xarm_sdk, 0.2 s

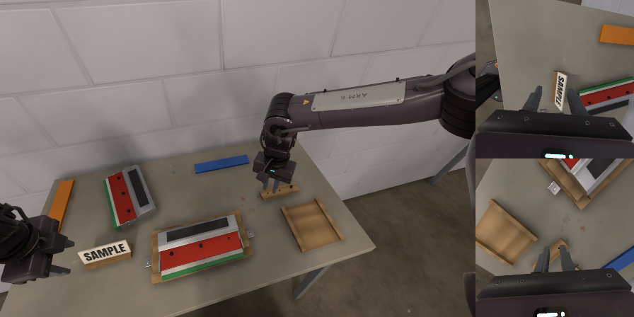R 514 -155 94, 0 0 -100, 52 85 0, 20. L 352 367 124, 15 3 -99, 97 17 16, 50. Base. Camera 136 -8 628, 69 -8 -72, -11 -99 0
right.set_servo_cartesian([514.1, -154.7, 94.1, 179.8, 0.0, 148.5])
right.set_gripper_position(154)
left.set_servo_cartesian([351.5, 366.8, 123.7, 171.0, 0.0, 99.7])
left.set_gripper_position(388)
base.move(0.0, 0.0, 0.0)

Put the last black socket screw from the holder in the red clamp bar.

right.set_servo_cartesian([532.1, -191.8, 94.8, 179.8, 0.0, 164.0])
left.set_servo_cartesian([351.3, 367.1, 124.0, 170.9, -0.1, 99.7])
